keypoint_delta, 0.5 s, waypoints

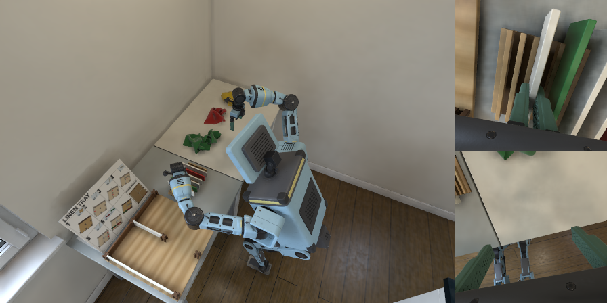R 97 1071 1134, 0 100 0, 45 0 89, 110. L -241 1349 818, 0 100 0, 42 0 91, 8. Base. Camera 2191, 3 77 64, 100 -4 0

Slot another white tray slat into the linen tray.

L500468500497499493503499507
